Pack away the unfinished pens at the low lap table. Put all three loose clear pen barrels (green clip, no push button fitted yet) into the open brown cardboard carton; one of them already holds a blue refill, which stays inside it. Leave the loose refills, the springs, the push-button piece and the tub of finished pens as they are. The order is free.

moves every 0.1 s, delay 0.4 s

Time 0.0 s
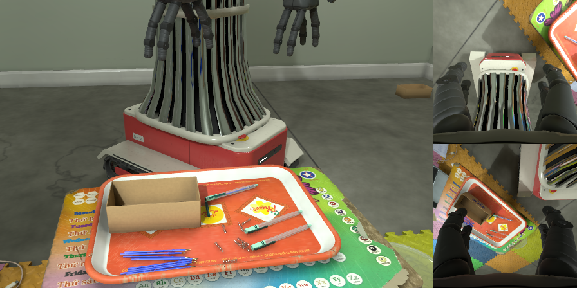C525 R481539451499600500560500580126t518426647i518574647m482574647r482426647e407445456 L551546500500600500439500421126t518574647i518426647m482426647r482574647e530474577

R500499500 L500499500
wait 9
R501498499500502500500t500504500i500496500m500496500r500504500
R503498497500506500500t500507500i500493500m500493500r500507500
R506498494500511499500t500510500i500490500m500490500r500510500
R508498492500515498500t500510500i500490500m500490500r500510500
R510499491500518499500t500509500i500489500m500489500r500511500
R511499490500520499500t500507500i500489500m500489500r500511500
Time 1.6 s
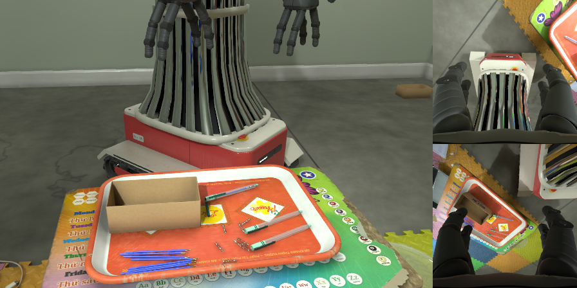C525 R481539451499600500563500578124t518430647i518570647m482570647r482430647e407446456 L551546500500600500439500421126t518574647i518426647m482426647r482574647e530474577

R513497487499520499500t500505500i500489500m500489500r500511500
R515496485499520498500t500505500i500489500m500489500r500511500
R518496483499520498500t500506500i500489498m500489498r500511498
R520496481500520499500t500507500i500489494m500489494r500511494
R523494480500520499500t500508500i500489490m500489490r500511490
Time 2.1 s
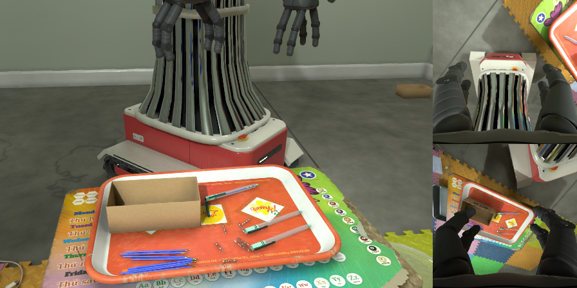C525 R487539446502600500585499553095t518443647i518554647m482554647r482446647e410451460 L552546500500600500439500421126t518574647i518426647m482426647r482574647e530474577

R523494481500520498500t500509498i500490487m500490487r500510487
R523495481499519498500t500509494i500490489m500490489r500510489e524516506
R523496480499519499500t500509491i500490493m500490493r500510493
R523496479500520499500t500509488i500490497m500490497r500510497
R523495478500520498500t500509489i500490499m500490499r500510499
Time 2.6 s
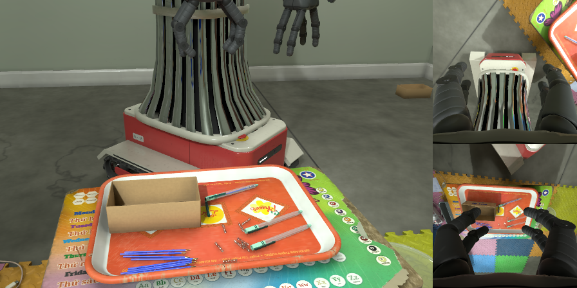C525 R499537436504600498598496518066t518454647i518536638m482536638r482464638e421459463 L552546500500600500439500421126t518574647i518426647m482426647r482574647e530474577

R522494479499519498500t500510493i500495500m500495500r500505500
R521494480499519499500t500508497i500495500m500495500r500505500
R522495480500520499500t500507499i500496500m500496500r500504500
R522495480500520498500t500506500
R522495480499520498500t500506500
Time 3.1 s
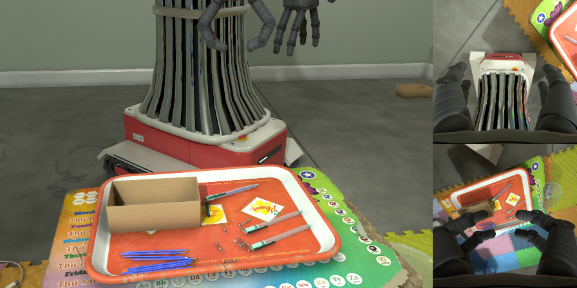C525 R512535425506600496598493482037t518469632i518522631m482522631r482478631e435465464 L552546500500600500439500421126t518574647i518426647m482426647r482574647e530474577

R521496480499519499500t500506500
R521498482499519499500t500501499i500498499m500498499r500502499
R519498483499520498500t500502497i500494497m500494497r500506497
R515497486499520498500t500501500i500501500m500501500r500499500
R513497488500520498500i500502501m500502501r500498501
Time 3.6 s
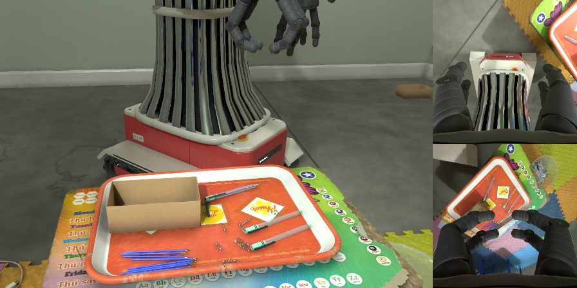C525 R524534415507600494585491448023t518479631i518518631m482518631r482482631e451468463 L552546500500600500439500421126t518574647i518426647m482426647r482574647e530474577

R511498491500518499500
R510498492499517499500
R507498494499513499500
R505498495500508499500
R503498497
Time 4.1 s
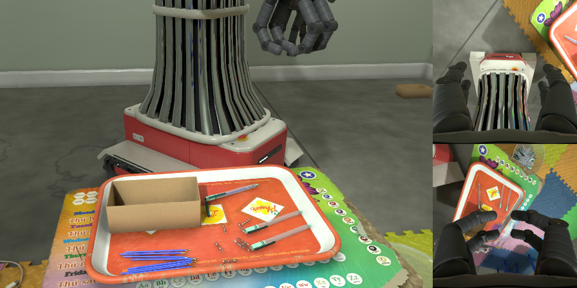C525 R533534407506599491561489421021t518481631i518518631m482518631r482482631e464469463 L552546500500600500439500421126t518574647i518426647m482426647r482574647e530474577

hold
hold
hold
hold
hold
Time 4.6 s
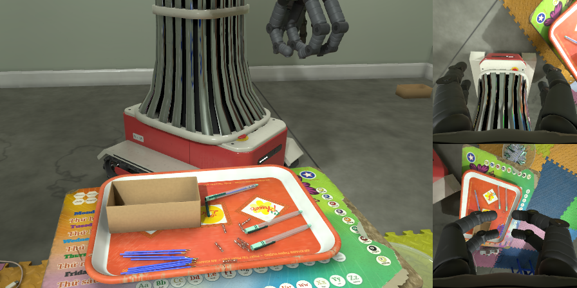C525 R535533405506599490549488414021t518481631i518518631m482518631r482482631e468468463 L552547500500600500439500421126t518574647i518426647m482426647r482574647e530474577

R499497500
hold
R499497500
hold
hold
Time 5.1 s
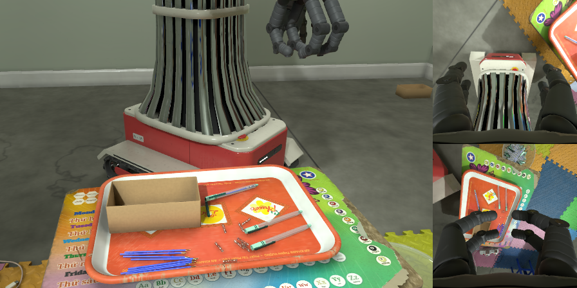C525 R535533405506599490549488414021t518481631i518518631m482518631r482482631e468468463 L552546500500600500439500421126t518574647i518426647m482426647r482574647e530474577

hold
R501501501 L499501501
R501506501e502507502 L499505501e500507500
R501511501e502514502 L499511501e500513500
R500516501e500520501 L500515500e500518500
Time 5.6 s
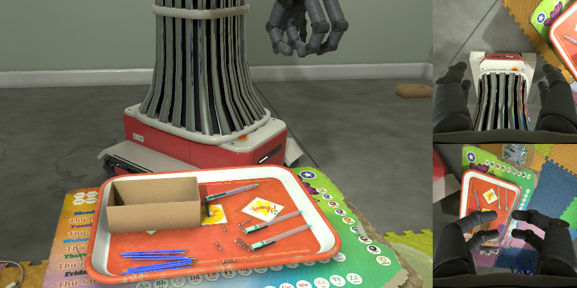C525 R535533405506599490549488414021t518481631i518518631m482518631r482482631e468468463 L552546500500600500439500421126t518574647i518426647m482426647r482574647e530474577

R500519500e500522500 L500519500e500521500
R499523501e500523500 L499523501e500522500
R499525501e501523500 L499525501e501521499
R499523501e501522500 L499522501e501521499
R500520500e501522500 L500520500500500500500e501521499
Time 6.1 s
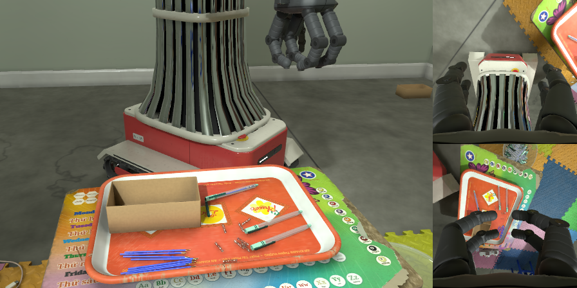C525 R535541406506599490549488414021t518481631i518518631m482518631r482482631e469476464 L551554500500600500439500421126t518574647i518426647m482426647r482574647e530481578

R500518500500500500500e500522499 L500518500e500521499
R499520501e500523499 L499520501e500522500
R499519501e500523500 L499519501e500522500
R499519500e500523500 L500520500500500500500e501522500
R500518500e500522499 L500518500e501521499
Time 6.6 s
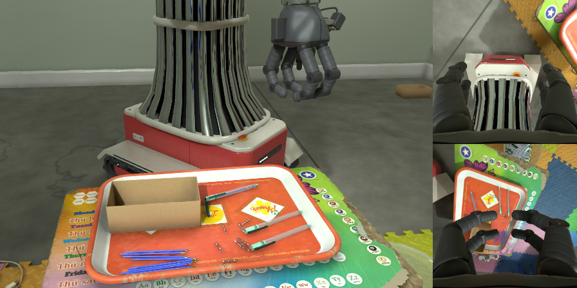C525 R535554406506599490549489414021t518481631i518518631m482518631r482482631e469488464 L551567500500600501439500421126t518574647i518426647m482426647r482574647e530492577

R500519500e500522499 L500518500e500521500
R500519501e500522499 L500519500e500521500
R499519500e500522499 L499519500e501521500
R500518500e500522499 L499518500e501521500
R500518500e500522499 L500518501e500521500
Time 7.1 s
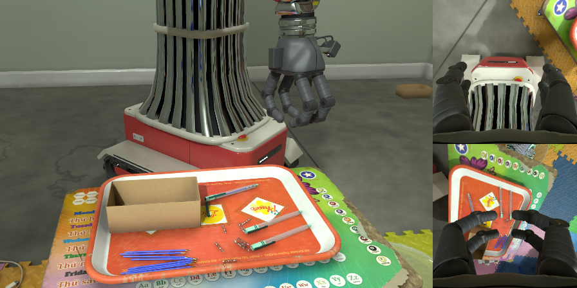C525 R535565406506599490550489414021t518481631i518518631m482518631r482482631e468500464 L551578500499600501439500421126t518574647i518426647m482426647r482574647e530503578

R500518500500500501500e500522499 L500518501e500521500
R499518500e500522499 L500519500e500521500
R500519500500500500500e500523500 L500519500e501521500
R499520500e499523501 L500520500e501522500
R500518500e499523500 L500518500e501521500
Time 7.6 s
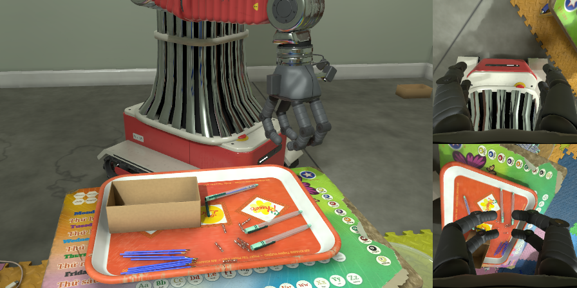C525 R535576406505599490550489414021t518481631i518518631m482518631r482482631e468511464 L551589501499600501439500421126t518574647i518426647m482426647r482574647e530514578

R500518500e499522500 L500518500e500521500
R500519500e500523500 L500519500e500521500
R501518500e499523500 L500519499e501522500
R501516500e499523499 L501516499e501521500
R501513499e499522499 L501514500e500521501
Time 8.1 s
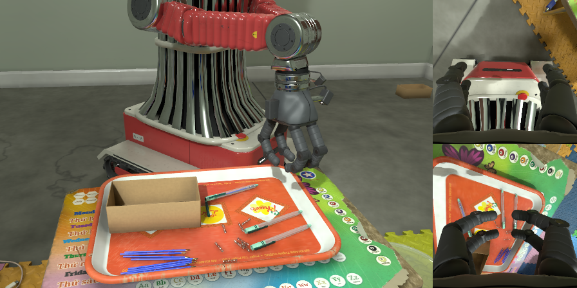C525 R535587406505599490550489414021t518481631i518518631m482518631r482482631e468523464 L551600501499600501439500421126t518574647i518426647m482426647r482574647e531526578

R501509499499500499500e499519499 L501510500e500517501
R501503499 L501504498
R500499500 L501500499
hold
hold
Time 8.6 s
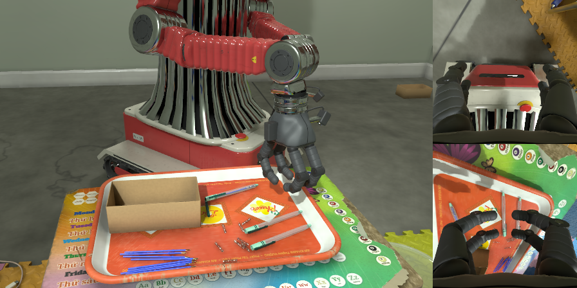C525 R535595405506599490550488414021t518481631i518518631m482518631r482482631e468535463 L551609500499600501439500421126t518574647i518426647m482426647r482574647e531537578

hold
hold
R499507500
R499516499
R499523498
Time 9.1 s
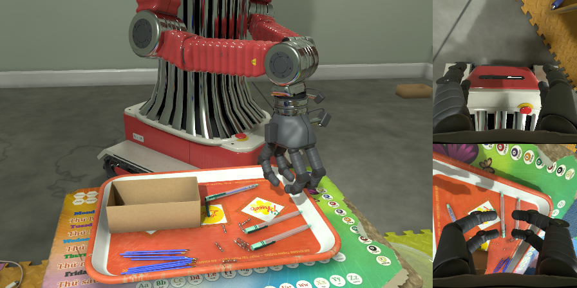C525 R535595405506599490549488414021t518481631i518518631m482518631r482482631e468535463 L552609500499600501439500421126t518574647i518426647m482426647r482574647e531537578

R500524499
R500523500
R500519501
R500514500
R500510500t500502500i500498500m500498500r500502500
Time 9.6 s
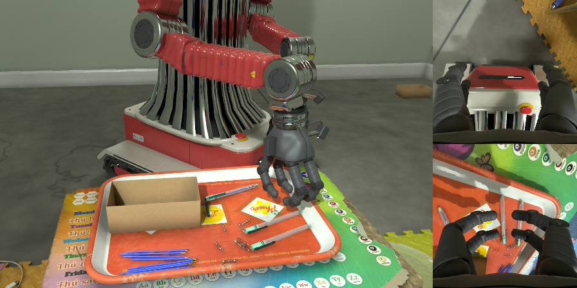C525 R535605405506599490549488414021t518481631i518519631m482519631r482481631e469535463 L552609500499600501439500421126t518574647i518426647m482426647r482574647e531537578

R500506500t500506500i500495500m500495500r500505500
R500504501
R500501500i500495500m500495500r500505500
Rt500503500i500495500m500495500r500505500
R499499500t500503500i500495500m500495500r500505500
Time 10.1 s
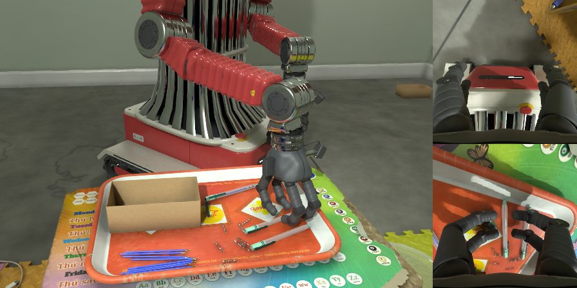C525 R535613405506599490549488414018t518483631i518517631m482517631r482483631e471536463 L552609500499600501439500421126t518574647i518426647m482426647r482574647e531537578

Rt500503500i500495500m500495500r500505500
Rt500503500i500495500m500498500r500502500
Rt500500499i500498499m500498499r500502499
Rt500501498i500495497m500495497r500505497
R499496501i500495496m500494496r500506496
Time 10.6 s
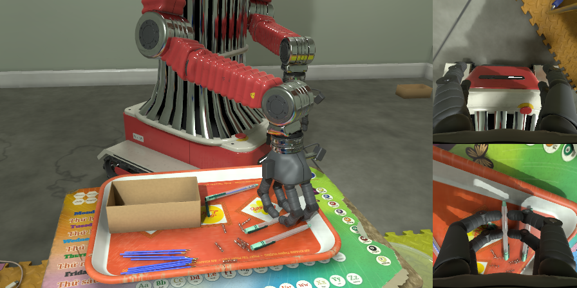C525 R535613405506599490549488414005t518489631i518510631m482511631r482490631e471536463 L552609500499600501439500421126t518574647i518426647m482426647r482574647e531537578

R498491501t500502498r500505497
R495483500r500505497
R490476501501501499500t500503499r500506497
R482470502502502497500t500503498i500495497m500494496r500507496
R472465503503503494500t500504498i500494497m500493496r500508496
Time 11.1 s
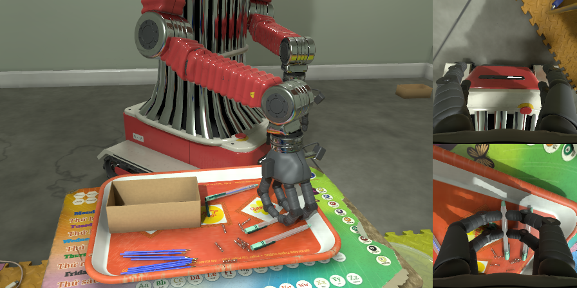C525 R535612405506599490549488414004t518489630i518509630m482510630r482490630e470536464 L552609500499600501439500421126t518574647i518426647m482426647r482574647e531537578

R464462503505505490500r500508495
R458461504507506486500
R453463504508507484500i500493496
R449467505508508484500
R446471505508508483500e463491524
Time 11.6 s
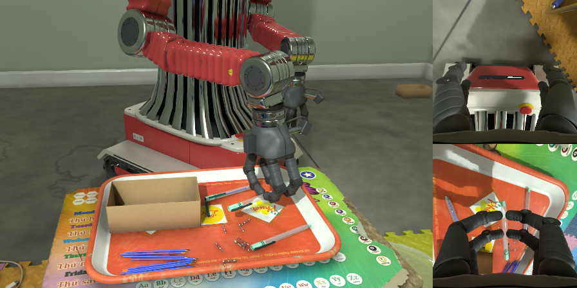C525 R524596406515599494544488411003t518490630i518509630m482509630r482490630e456535467 L552609500499600501439500421126t518574647i518426647m482426647r482574647e531537578

R447476505508507483500
R445483506509507483500 L500498500
R446488507509508483500
R452496506508507485500e487492517
R460501505506506487500
